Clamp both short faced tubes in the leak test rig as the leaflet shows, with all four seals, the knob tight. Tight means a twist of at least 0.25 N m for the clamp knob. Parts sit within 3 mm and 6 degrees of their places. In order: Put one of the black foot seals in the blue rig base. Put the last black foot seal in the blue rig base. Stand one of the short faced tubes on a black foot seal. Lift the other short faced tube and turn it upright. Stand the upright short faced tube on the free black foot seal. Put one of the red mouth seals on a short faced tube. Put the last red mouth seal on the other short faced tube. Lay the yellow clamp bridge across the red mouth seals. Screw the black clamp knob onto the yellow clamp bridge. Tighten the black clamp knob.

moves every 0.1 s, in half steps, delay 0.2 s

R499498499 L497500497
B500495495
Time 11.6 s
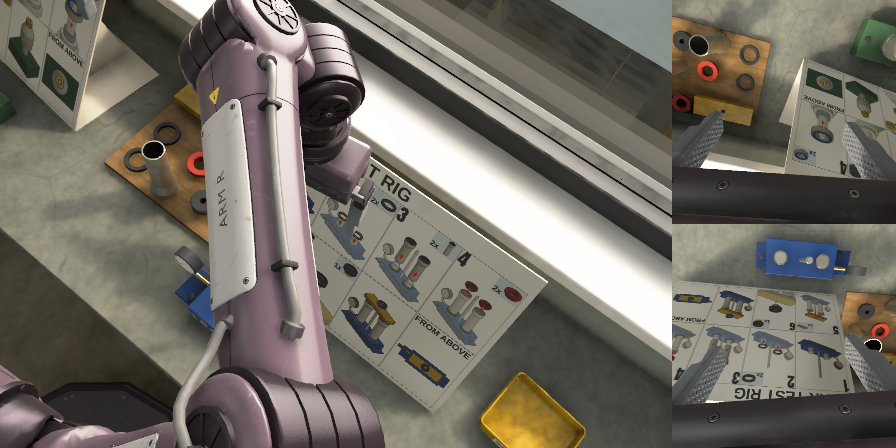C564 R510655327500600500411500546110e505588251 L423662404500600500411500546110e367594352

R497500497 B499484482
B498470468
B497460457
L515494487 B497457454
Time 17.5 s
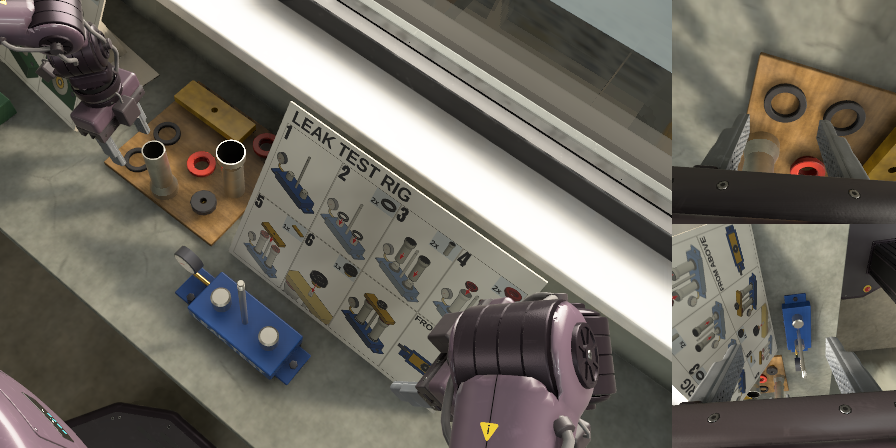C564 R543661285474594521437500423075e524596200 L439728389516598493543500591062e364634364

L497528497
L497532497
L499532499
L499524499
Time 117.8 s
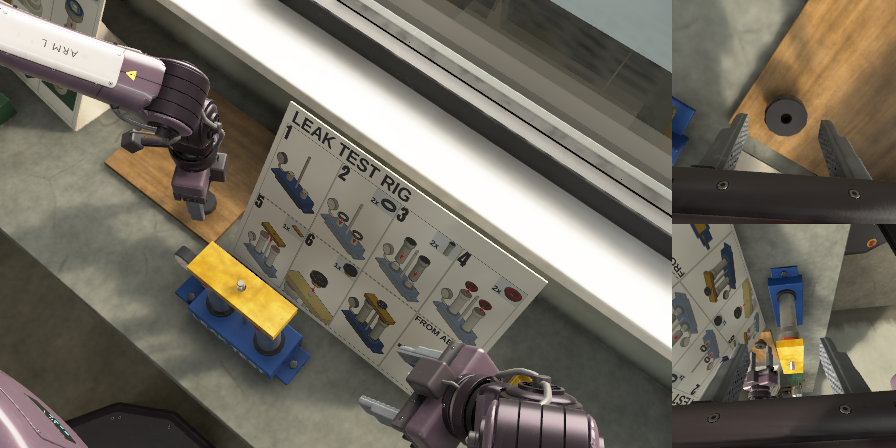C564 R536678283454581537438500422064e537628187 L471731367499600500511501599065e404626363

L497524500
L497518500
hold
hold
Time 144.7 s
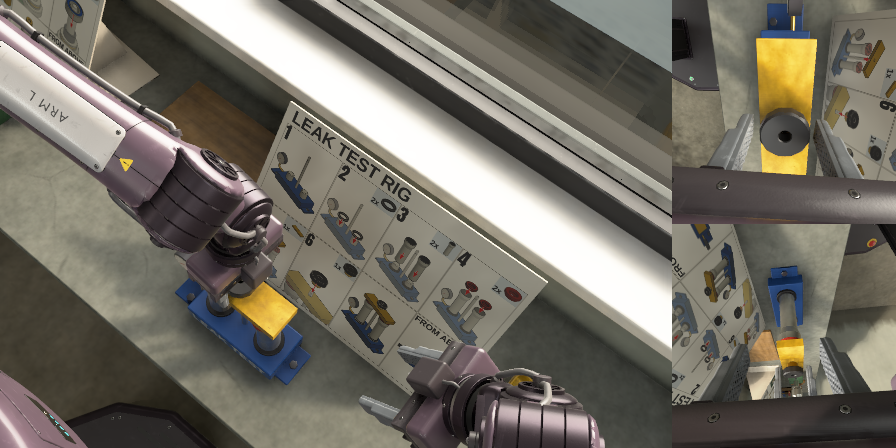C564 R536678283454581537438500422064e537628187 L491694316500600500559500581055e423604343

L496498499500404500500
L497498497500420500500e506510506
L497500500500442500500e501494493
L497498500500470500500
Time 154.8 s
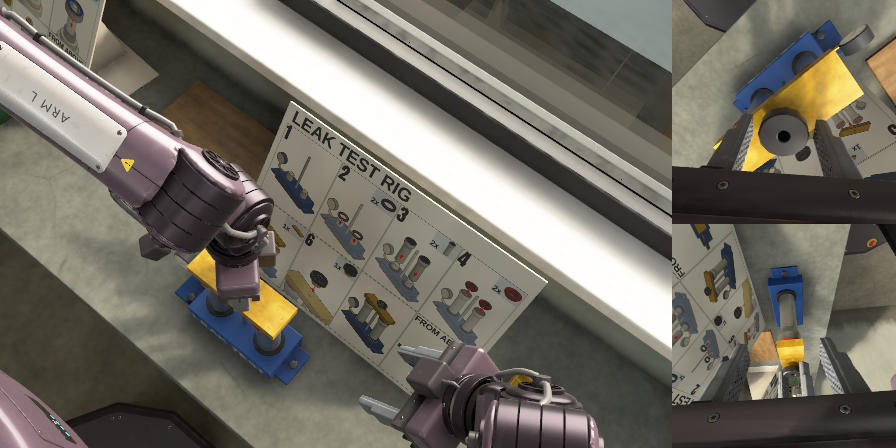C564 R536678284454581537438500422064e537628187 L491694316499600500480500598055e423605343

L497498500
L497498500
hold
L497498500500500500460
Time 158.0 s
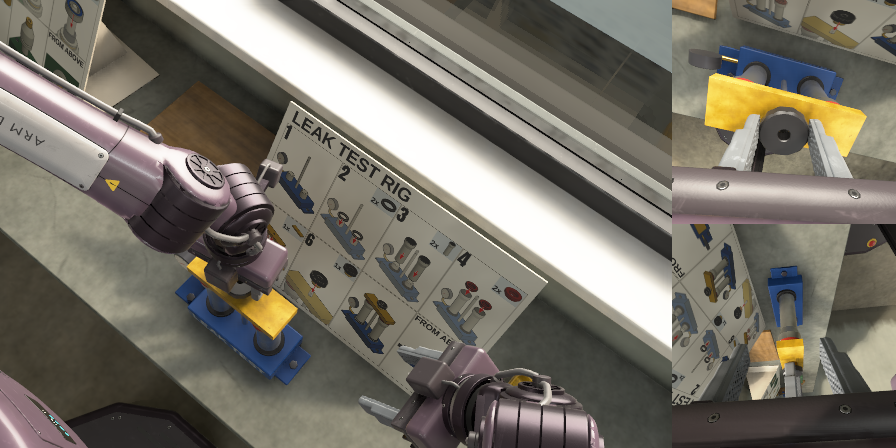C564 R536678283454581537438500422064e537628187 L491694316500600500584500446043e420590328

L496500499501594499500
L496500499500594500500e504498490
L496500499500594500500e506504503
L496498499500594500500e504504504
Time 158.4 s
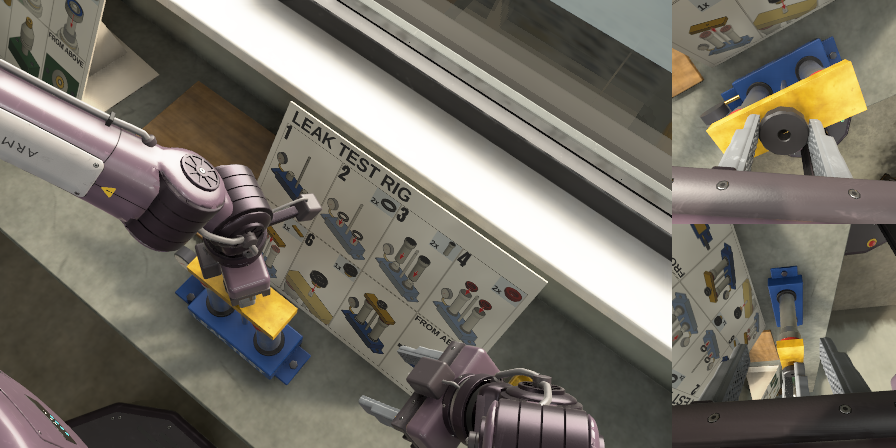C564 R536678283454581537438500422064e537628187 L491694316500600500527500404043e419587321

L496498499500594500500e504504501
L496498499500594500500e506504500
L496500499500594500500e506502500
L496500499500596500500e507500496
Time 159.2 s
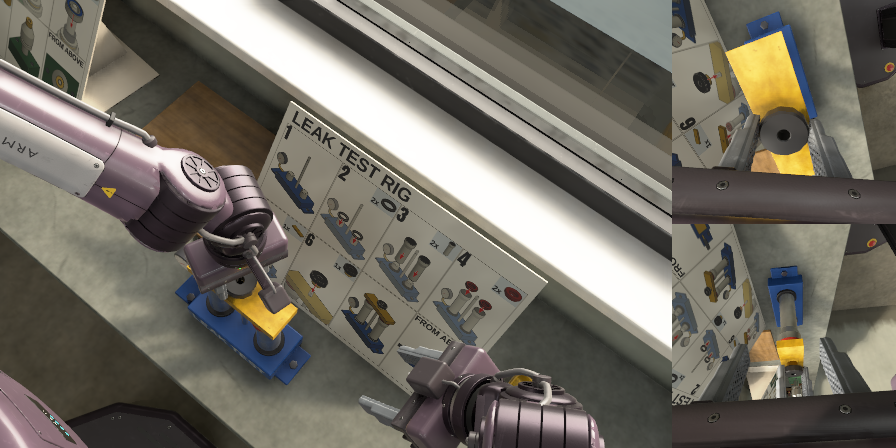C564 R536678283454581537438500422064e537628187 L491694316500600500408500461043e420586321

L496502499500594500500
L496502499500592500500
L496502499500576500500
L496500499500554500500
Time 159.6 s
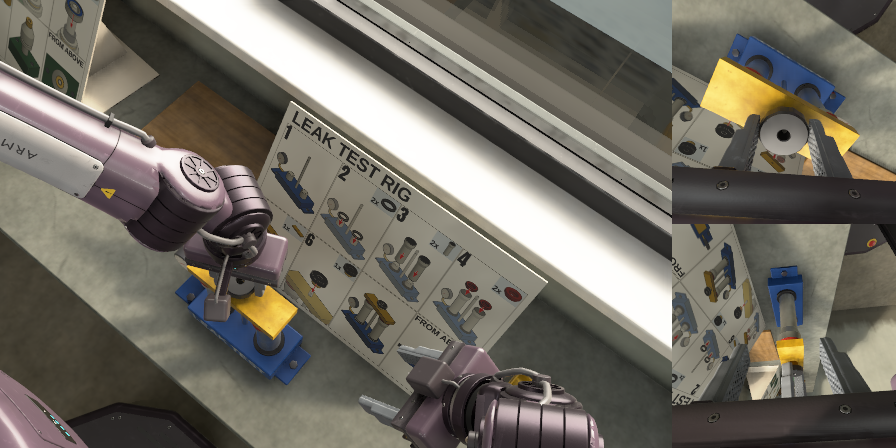C564 R536678284454581537438500422064e537628187 L491694316500600500405500531043e419586320

L496500499500528500500
hold
L496500499500502500500
hold
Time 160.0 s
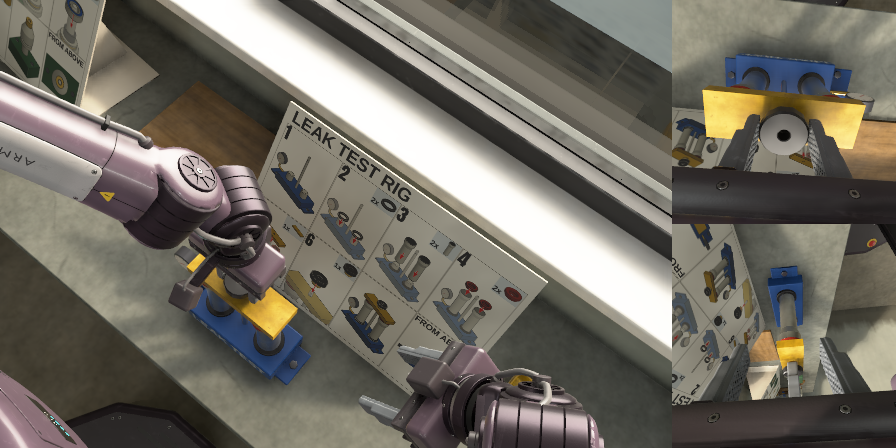C564 R536678283454581537438500422064e537628187 L491694316500600500420500560043e419585316

hold
L496500499500500500514
L496500499500500500512
hold
hold
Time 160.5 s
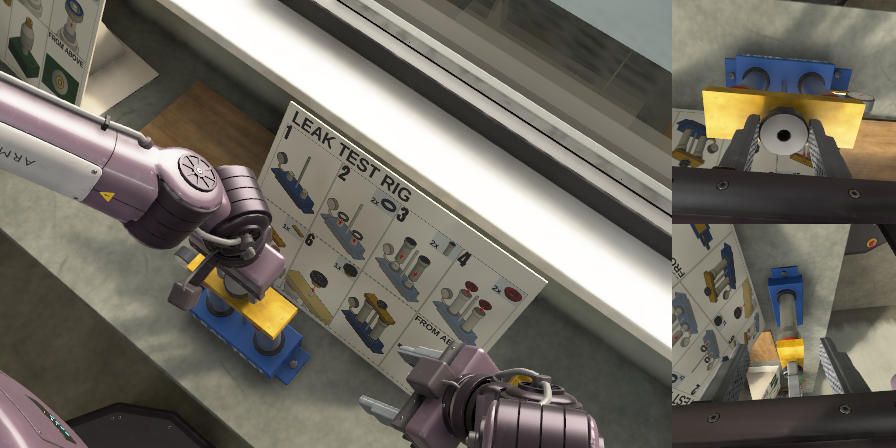C564 R536678283454581537438500422064e537628187 L491694316500600500421500561043e419585316

hold
hold
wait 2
L497500500500478500500
L497500500500452500500
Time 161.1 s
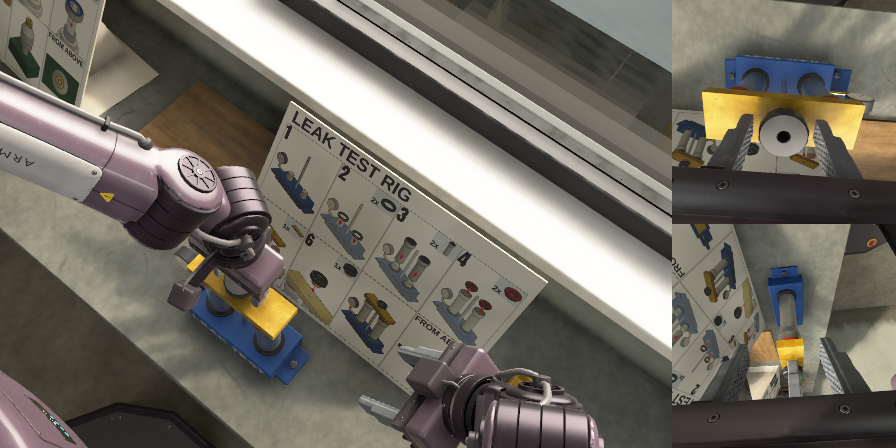C564 R536678283454581537438500422064e537628187 L491694316500600500421500561055e420585316

L497498500500428500500
L497498500500410500500
L497498500501402499500
L497498500501400499500
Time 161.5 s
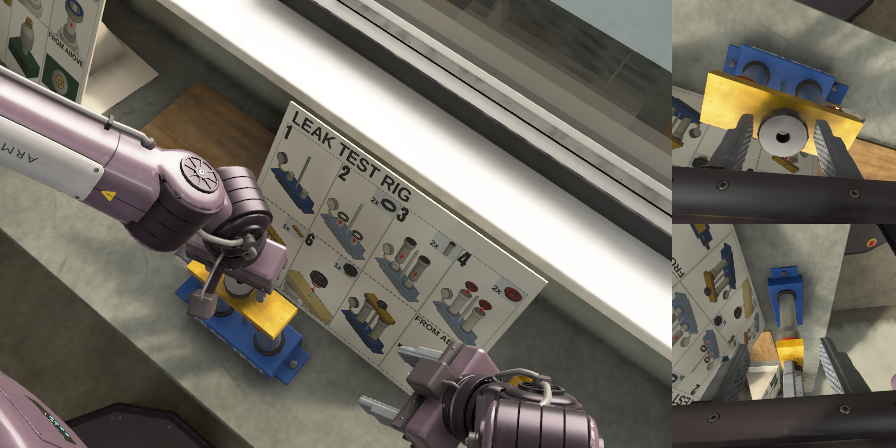C564 R536678283454581537438500422064e537628187 L491694316500600500405500532055e420586319

L497498500500400500500
L499498499500400500500
L499498499500400500500
L496500499500398500500
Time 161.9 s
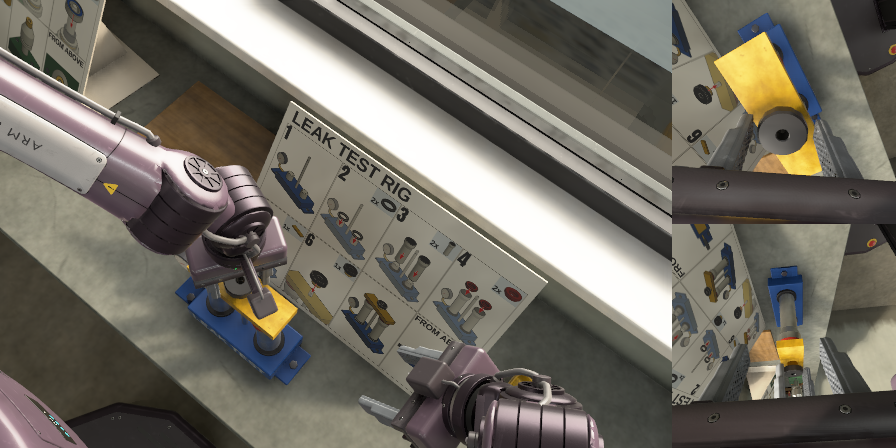C564 R536678283454581537438500422064e537628187 L491694316500600500409500458055e420590327

L497500500501398499500
L497498500501400499500e507520521
L497498500500400500500
L496500499500400500500
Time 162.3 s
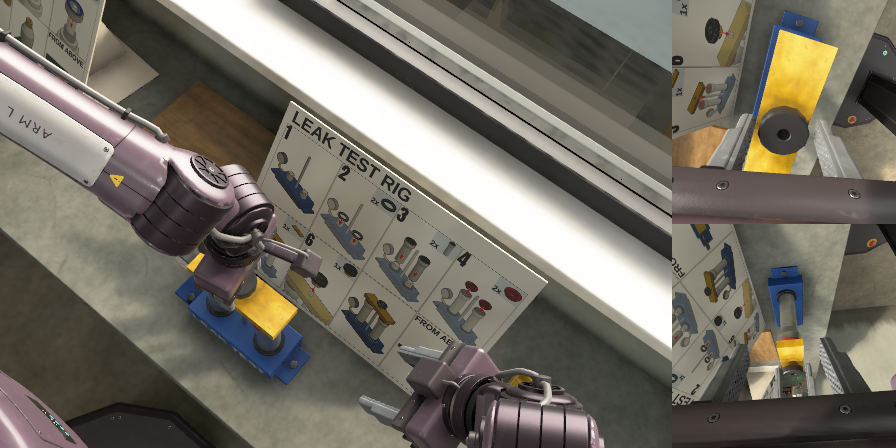C564 R536678283454581537438500422064e537628187 L491694316500600500464500407055e421595334

L496500499500400500500
L499498499500400500500e509522517
L497498500500400500500
L496500499500400500500
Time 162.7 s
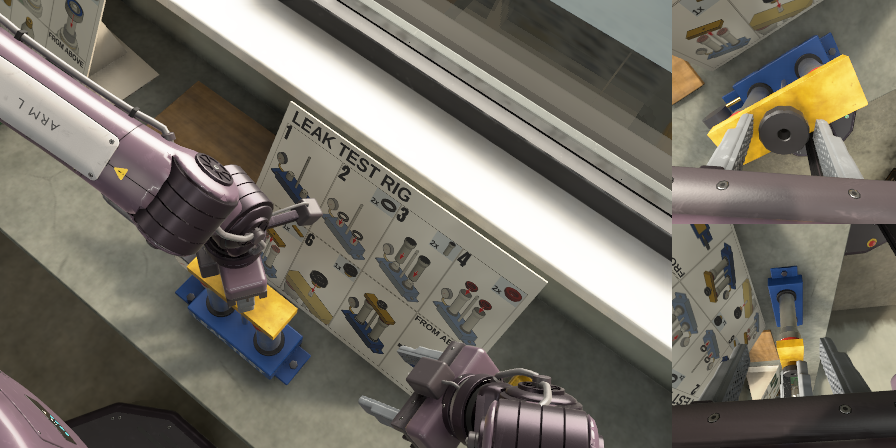C564 R536678283454581537438500422064e537628187 L491694316500600500539500408055e422600339

L496500499500398500500
L497500500500398500500e507508504
L497498500500400500500e504498496
L497498497500400500500e504498493
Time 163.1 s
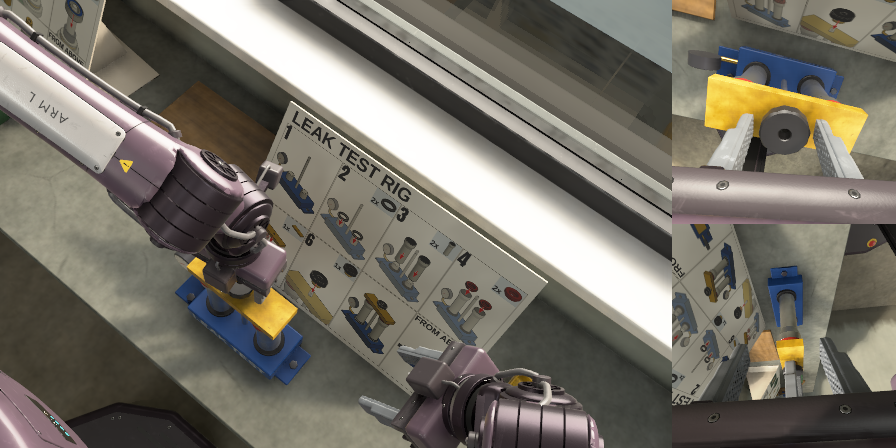C564 R536678283454581537438500422064e537628187 L491694316500600500592500461055e423605343

L496500499500398500500e506502497
L494500500500400500500e506500497
L496498501500400500500e504502499
L497498500500400500500e506506500
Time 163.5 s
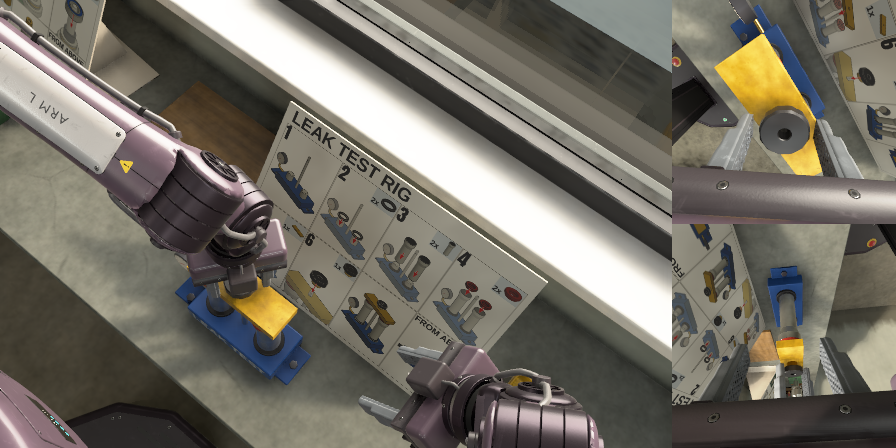C564 R536678283454581537438500422064e537628187 L491694316500600500593500536055e423605343

L497498500500400500500e504502499
L497500500500400500500e504502499
L496500499500398500500e503500497
L497498497500402500500
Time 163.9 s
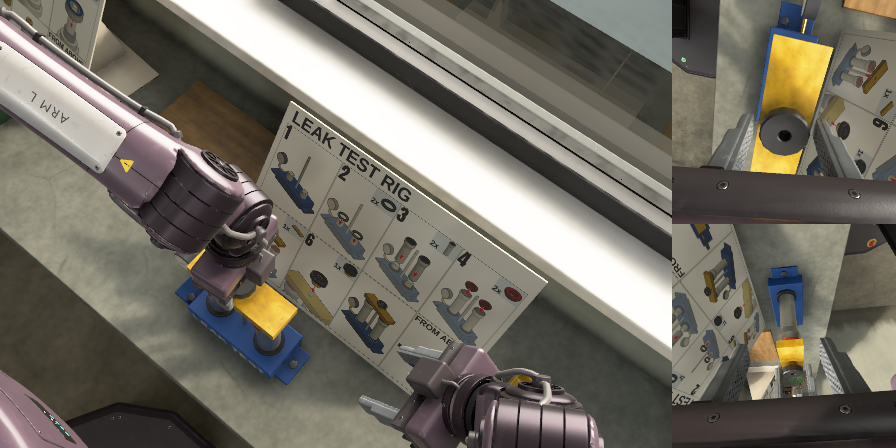C564 R536678283454581537438500422064e537628187 L491694316500600500543500590055e423605343

L497498500500420500500
L497500500499444499500e504510507
L497500500500470500500
L496498499500490500500
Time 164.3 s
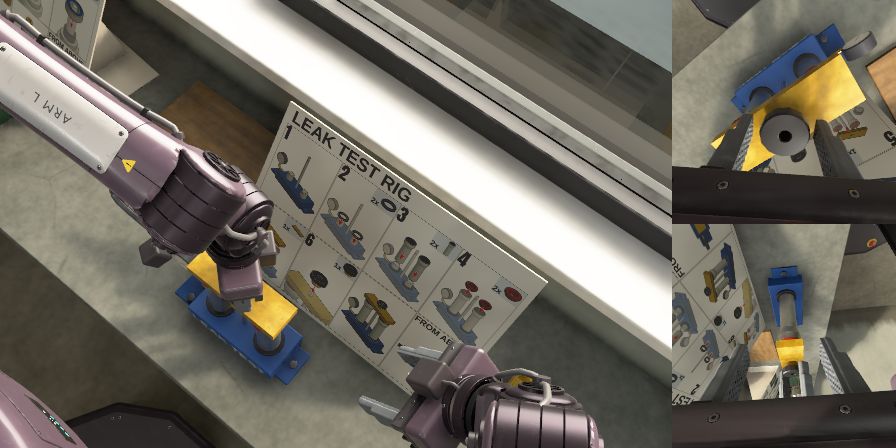C564 R536678283454581537438500422064e537628187 L491694316499600500474500597055e424607344

L496498499
hold
L497498500500502500493
hold
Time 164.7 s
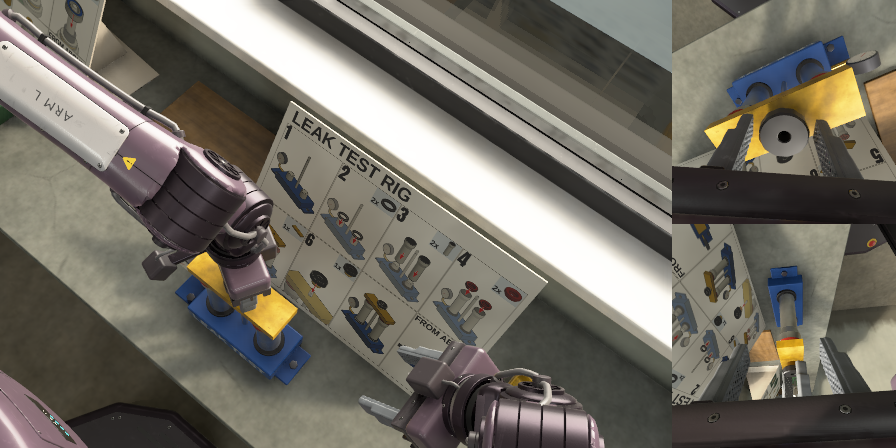C564 R536678283454581537438500422064e537628187 L491694316500600500461500592055e423607344

L497500500
L497500500500500500504
L497500500500500500493
hold
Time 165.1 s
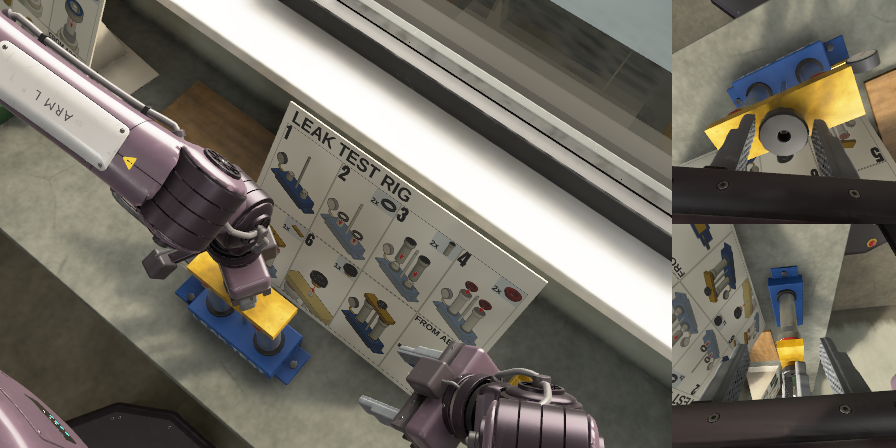C564 R536678283454581537438500422064e537628187 L491694316499600500462500592048e424607344

L496498499
hold
L496498499501498499493
hold
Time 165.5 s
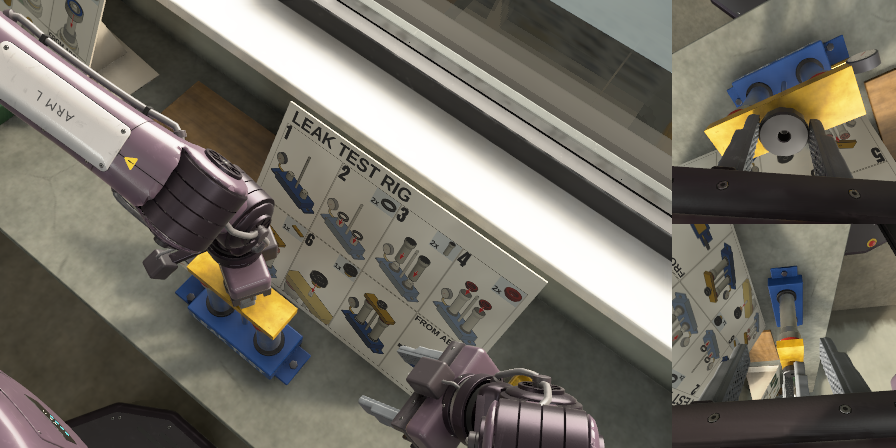C564 R536678283454581537438500422064e537628187 L491694316499600499462500592044e424607344

L496498499500500500500
hold
hold
L496498499500518500500
L496498499500540500500
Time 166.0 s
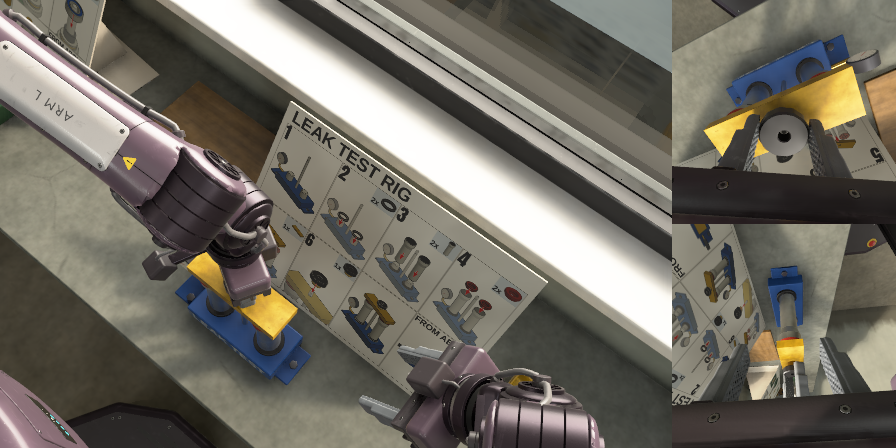C564 R536678283454581537438500422064e537628187 L491694316500600500461500592043e423607344

L496498499500560500500
L496498499500576500500e500482483
L496498499500584500500
L496498499500586500500
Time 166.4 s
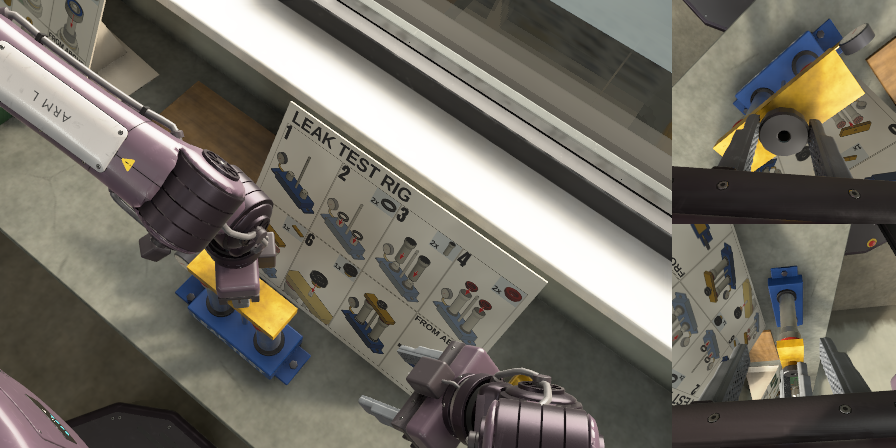C564 R536678284454581537438500422064e537628187 L491694316500600500503500600043e423604343

L496498499500586500500
L497498497500586500500e501478479
L497498497500584500500
L496498499500584500500
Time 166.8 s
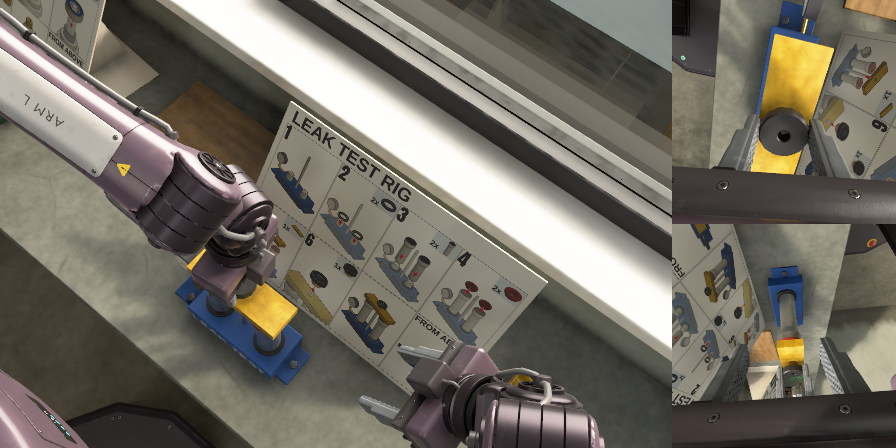C564 R536678284454581537438500422064e537628187 L491694316500600500557500582043e422602341

L496498499500586500500e498482476
L496498499500586500500
L496498499500584500500
L494498497500582500500
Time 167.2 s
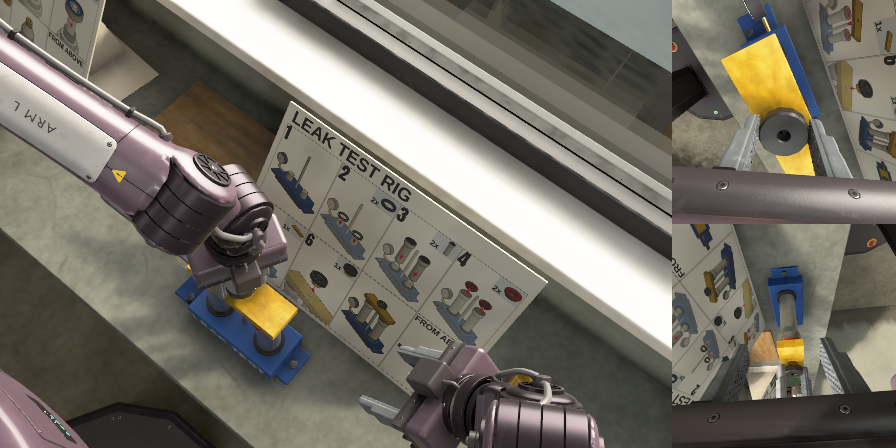C564 R536678283454581537438500422064e537628187 L492694316500600500595500531043e421597336

L496498499500568500500e503484477
L496498499500548500500
L496498499500526500500
hold
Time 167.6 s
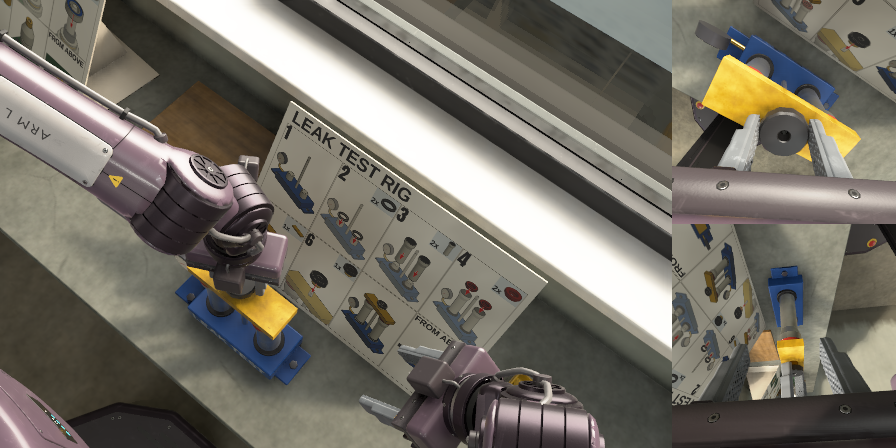C564 R536678284454581537438500422064e537628187 L492694316500600500597500477043e420593332

hold
L496498499500512500500
L496498499500524500500
L496498499500536500500
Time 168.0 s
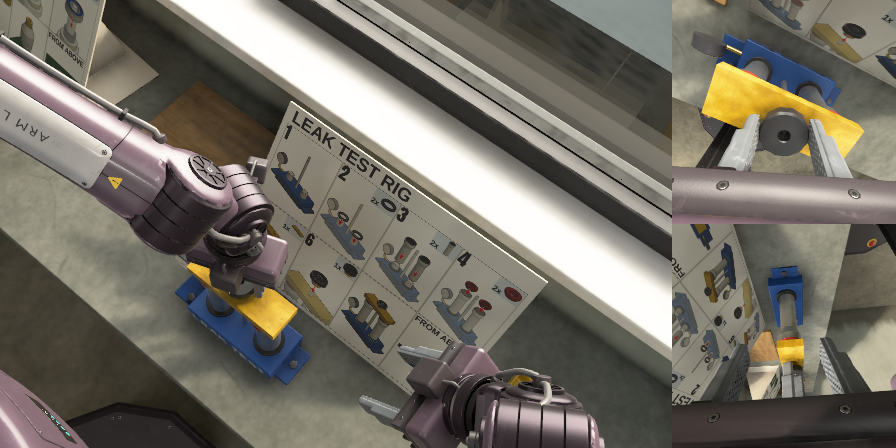C564 R536678284454581537438500422064e537628187 L492694316500600500594500467043e420592331

L496498499500546500500
L496498499500552500500
L496498499500554500504
L496498499500554500500e503488477
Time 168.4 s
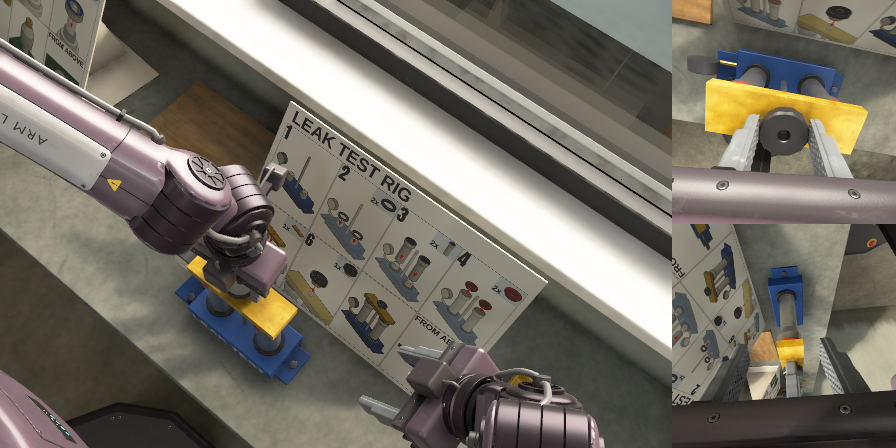C564 R536678283454581537438500422064e537628187 L491694316500600500583500443044e420591329

L497498500500550500500
L497498500501540499504
L497498500501532499500
L497498500500518500504
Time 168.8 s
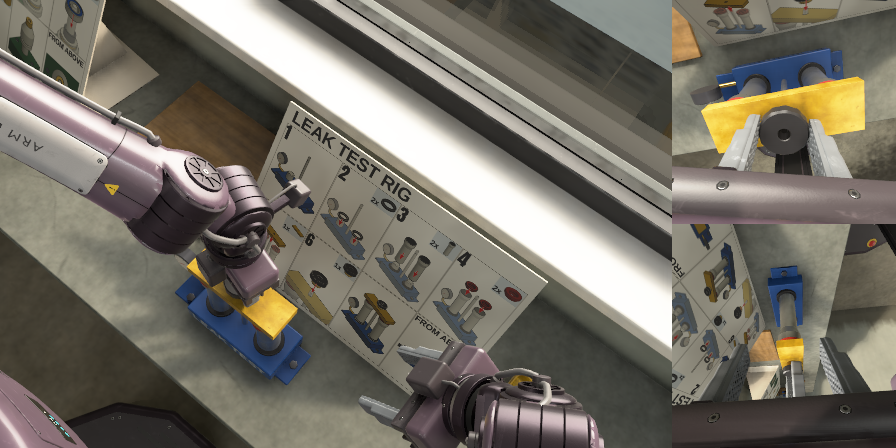C564 R536678283454581537438500422064e537628187 L491694316500600500556500417043e420589325

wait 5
L497498500500502500490
hold
hold
hold
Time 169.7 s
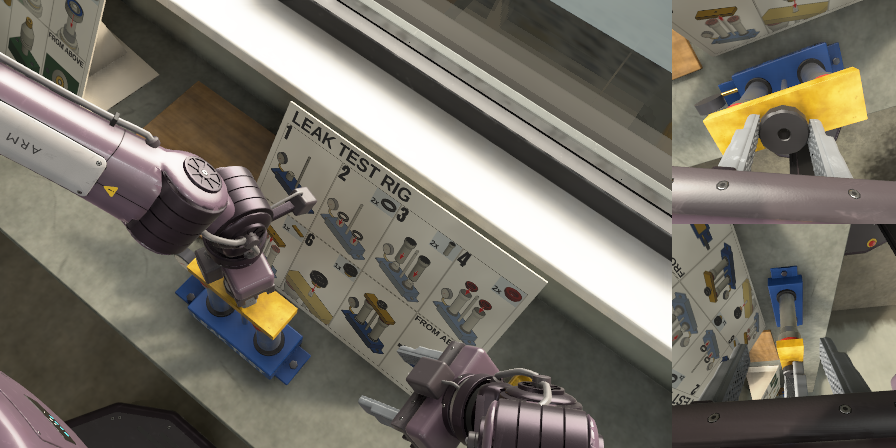C564 R536678283454581537438500422064e537628187 L491694316500600500547500412043e420588324

hold
hold
L497498500500506497500
L497498500500510497500
L497498500500516500500
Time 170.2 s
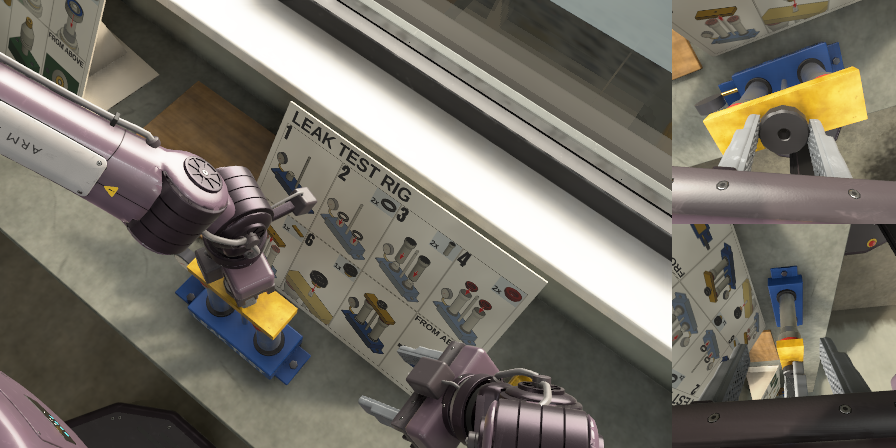C564 R536678283454581537438500422064e537628187 L491694316500600500547500412043e420588324

L497498500500520500500
L497498500500520500500
L496498499500520500500
L496498499500518500500
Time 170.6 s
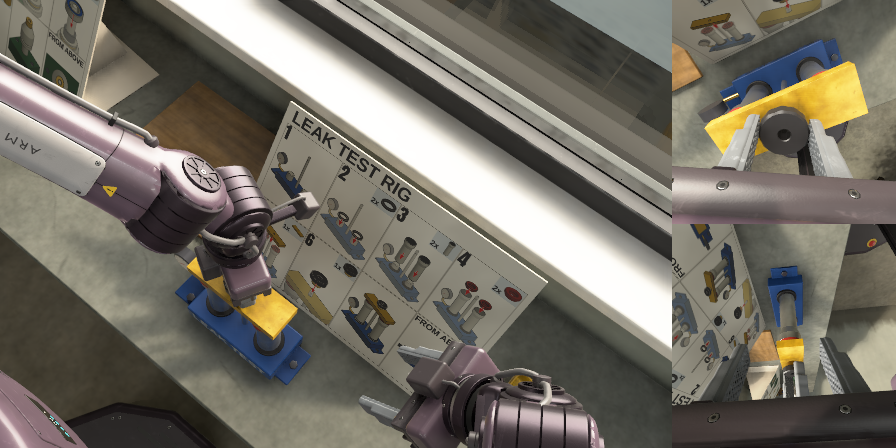C564 R536678283454581537438500422064e537628187 L491694316500600500538500407044e420588323

L497498500500514500500
L497498500
hold
hold
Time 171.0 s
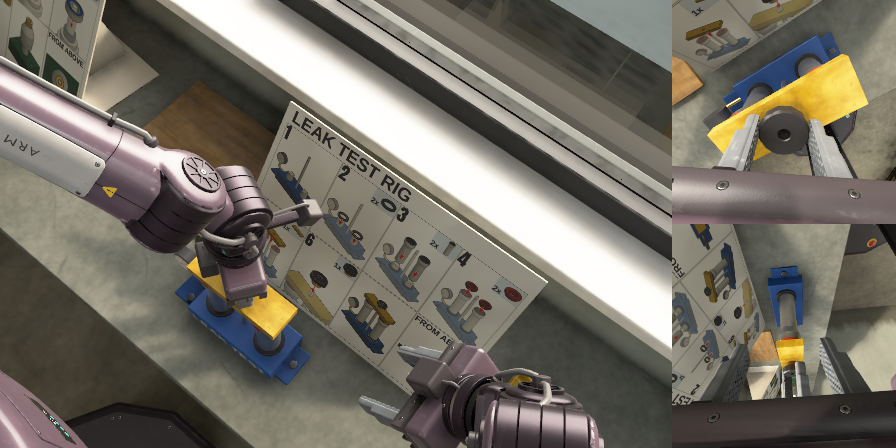C564 R536678283454581537438500422064e537628187 L491694316500600500528500404043e420587322

L497498500500506500500
L497498500500512500500
L497498500500516500500
L496498499500518500500
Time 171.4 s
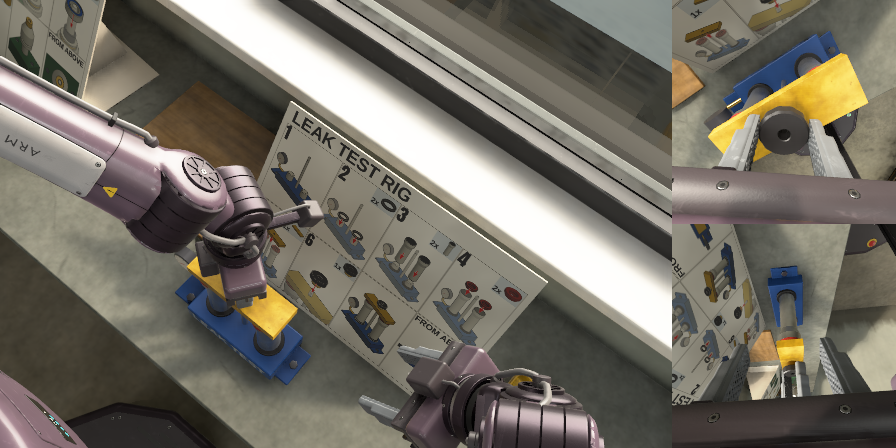C564 R536678283454581537438500422064e537628187 L491694316500600500526500404043e420587322

L496500499500520500500
L497500500500520500500
L497500500500516500500e503506506
L497500500500510497500
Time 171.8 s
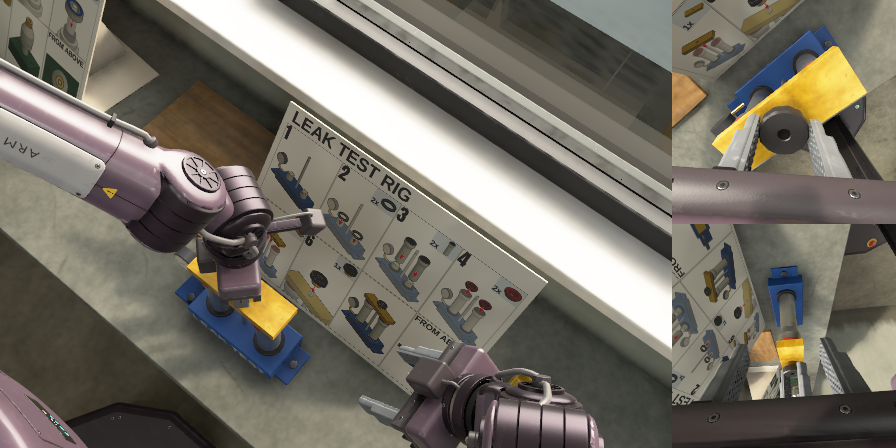C564 R536678283454581537438500422064e537628187 L491694316500600500513500401043e420587321

L497500500499506499500
hold
L497500500500504500500
hold
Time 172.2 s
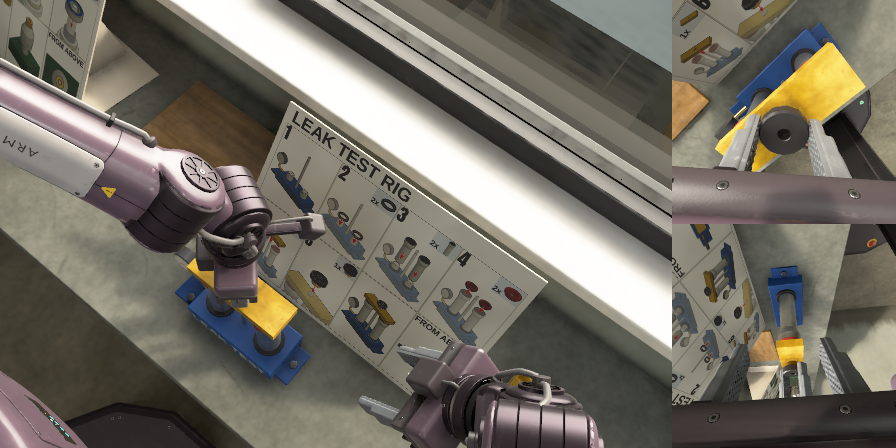C564 R536678283454581537438500422064e537628187 L491694316500600500508500400042e420587322

hold
L497500500500506500500
L497500500500510500500
L497498500500516500500
L497498500500520500500
L497498500500522500500
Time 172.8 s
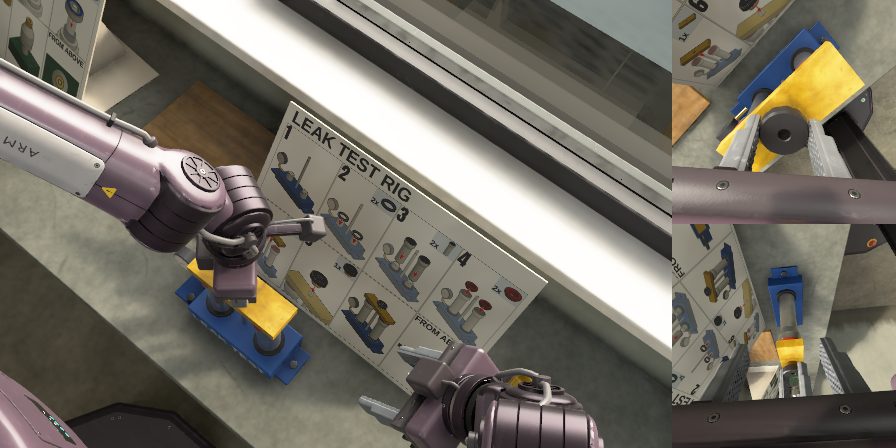C564 R536678283454581537438500422064e537628187 L491694316500600500502500400042e420587321

L496498499500522500500
L496498499500518500500
L496498499500514500500
L496498499500510500500
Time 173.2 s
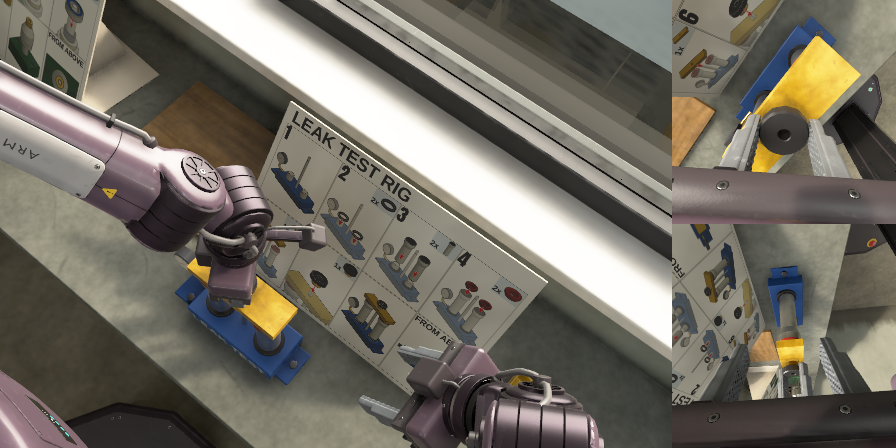C564 R536678283454581537438500422064e537628187 L491694316500600500490500400042e420587320

hold
hold
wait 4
L496498499500504500533
hold
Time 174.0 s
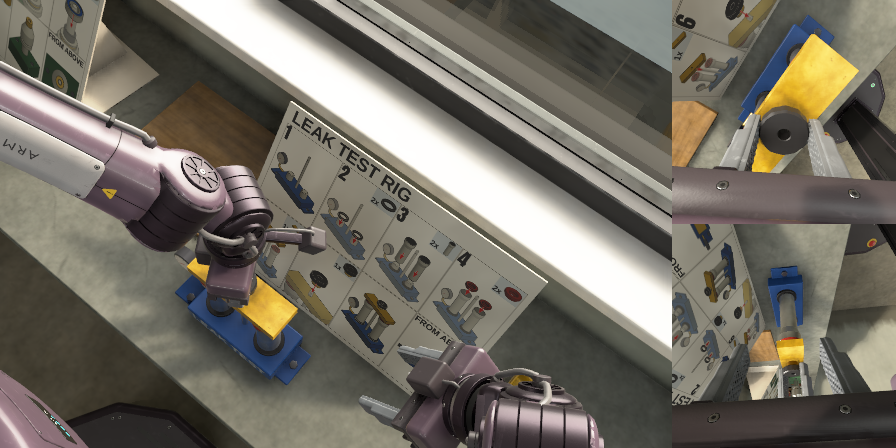C564 R536678283454581537438500422064e537628187 L491694316500600500487500401042e420587320

hold
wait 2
L496498499
hold
hold
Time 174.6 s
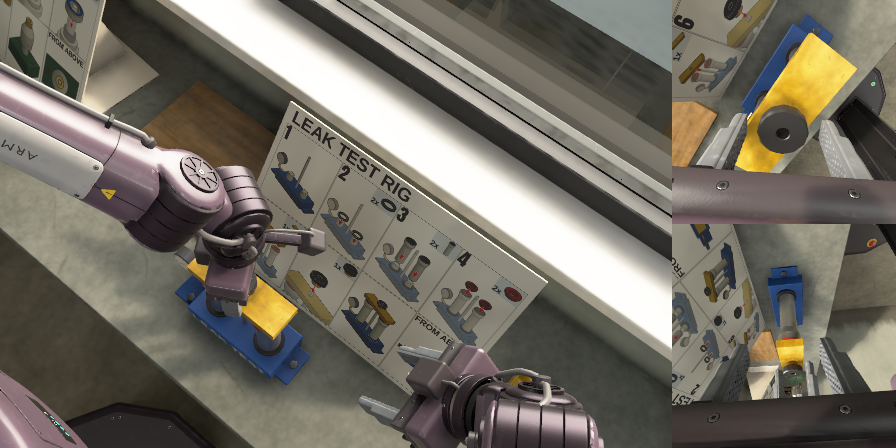C564 R536677283454581537438500422064e537628187 L491694316500600500486500401073e419586320

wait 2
L496486499e497502511
L496470499
L497454500e484492504
L496442501
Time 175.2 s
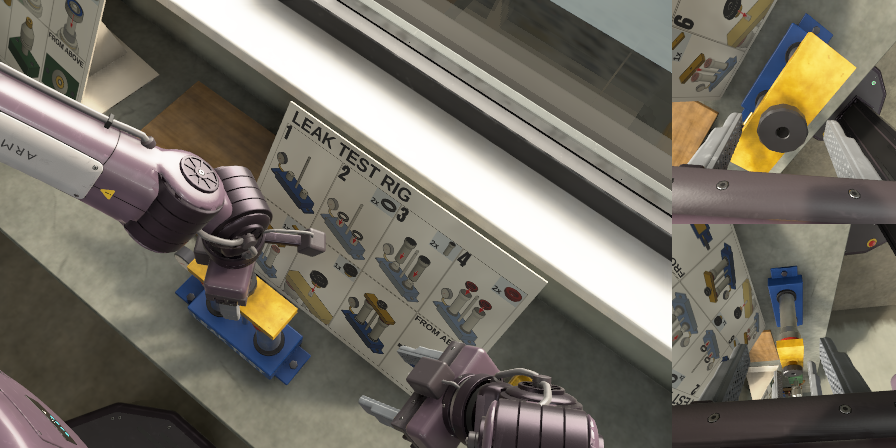C564 R536678283454581537438500422064e537628187 L491693316500600500486500401075e419587321

L484438510e470490504
L472440520
L455452534e452494523
L441464546e446500540
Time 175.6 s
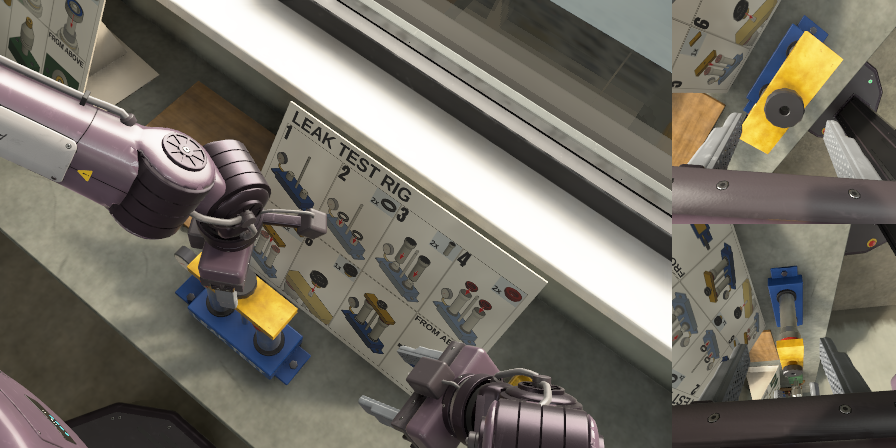C564 R536678283454581537438500422064e537628187 L490682317500600500486500401075e413584321

L431476553e442510550
L425482556500500500500e439518553
L425484556e441524554
L427484554e442520541
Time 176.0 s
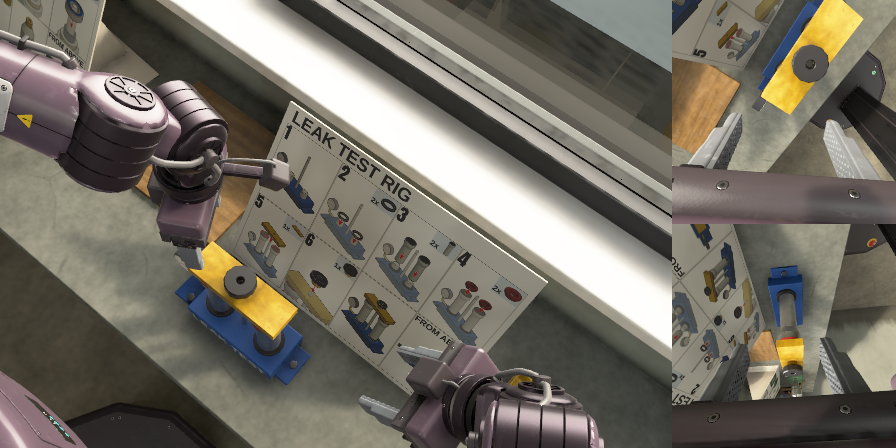C564 R536678283454581537438500422064e537628187 L478673326500600500486500401075e400584329

L427484557
L427484560
L425484558
L427484554
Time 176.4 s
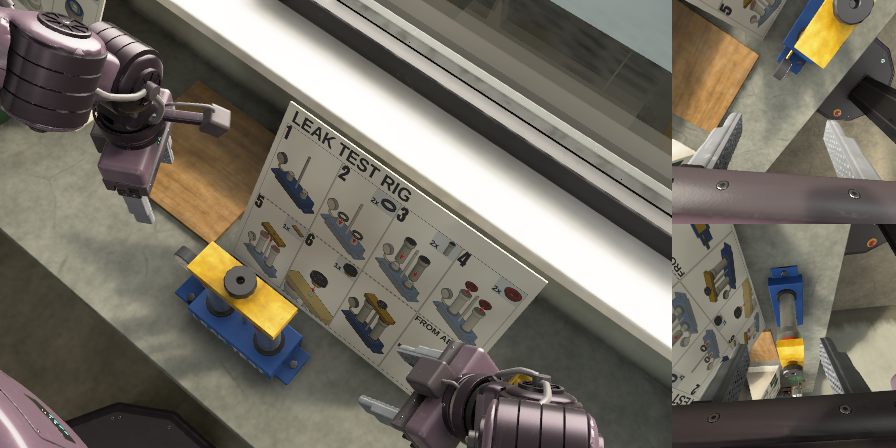C564 R536678284454581537438500422064e537628187 L463670339501600500486500401075e385588338

L437484547
L448486538
L461490528
L472492520
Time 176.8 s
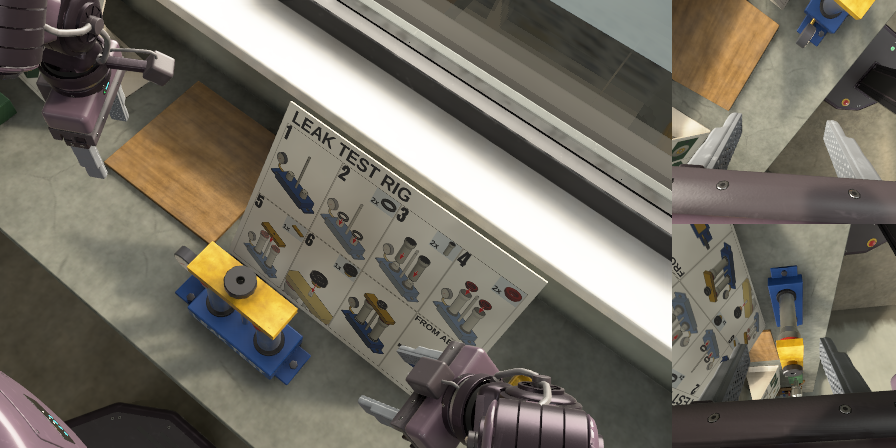C564 R535677283454581537438500422064e537628187 L448666351501600499486500401075e372589338

L484496510
hold
hold
hold
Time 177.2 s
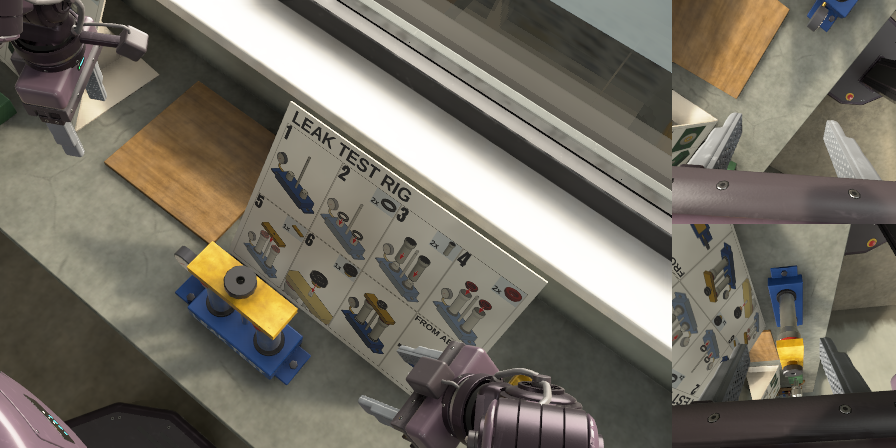C564 R536678283454581537438500422064e537628187 L442665356500600500486500401075e368590337

hold
hold
L499500501
hold
hold
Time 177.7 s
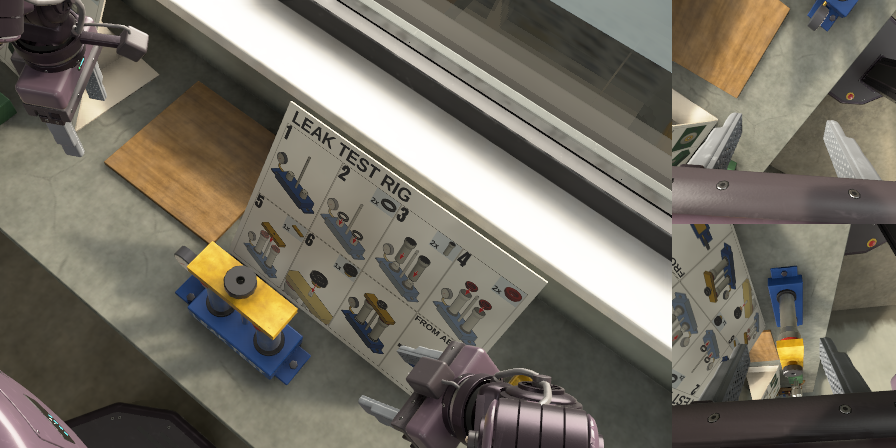C564 R536678283454581537438500422064e537628187 L442665356500600500486500401075e368590337

hold
hold
hold
hold
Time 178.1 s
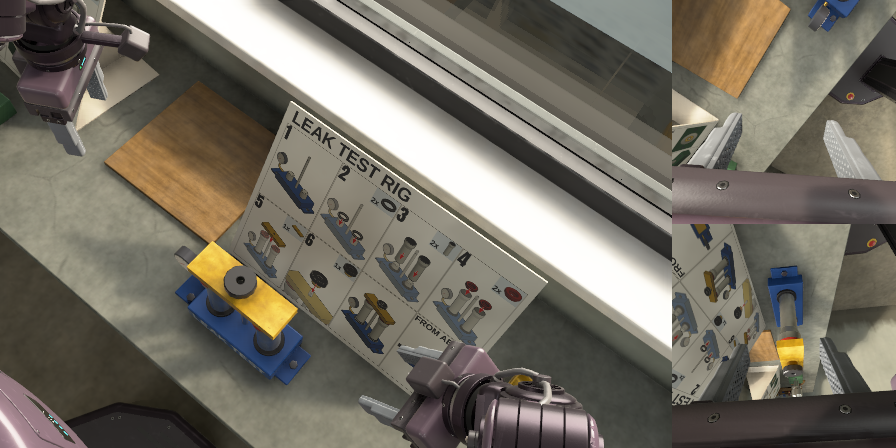C564 R536678283454581537438500422064e537628187 L443665356500600500486500401075e368590337

hold
hold
hold
hold
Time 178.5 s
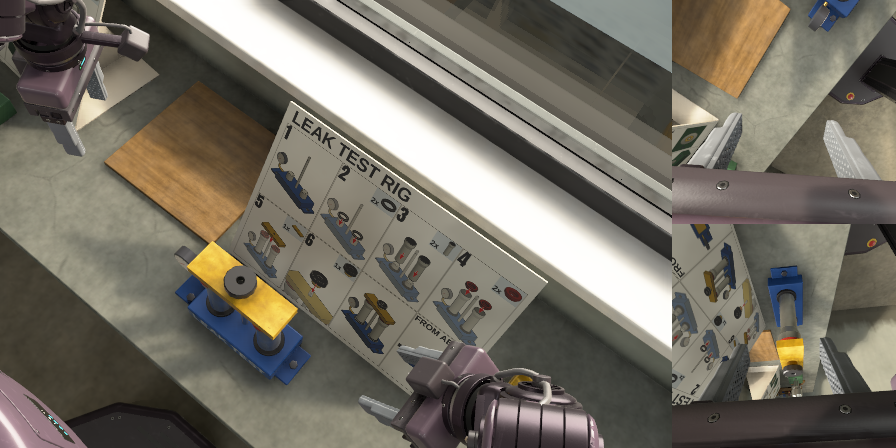C564 R536678283454581537438500422064e537628187 L443665356500600500486500401075e368590337

hold
hold
hold
hold
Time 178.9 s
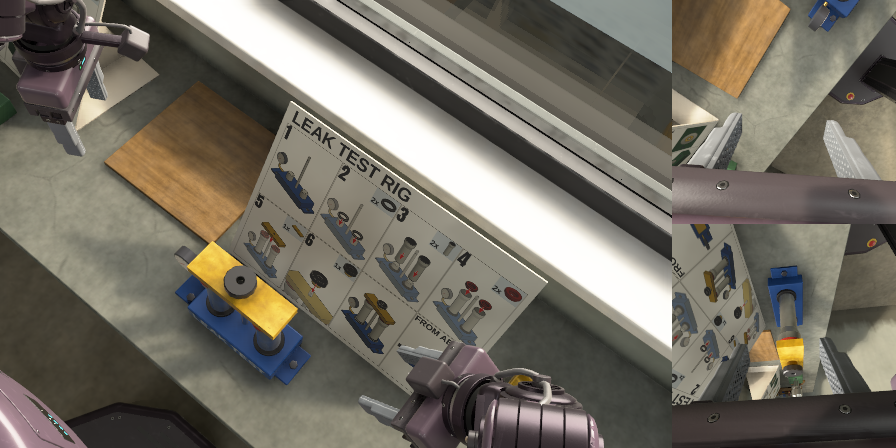C564 R536678283454581537438500422064e537628187 L443665356500600500486500401075e368590337

done
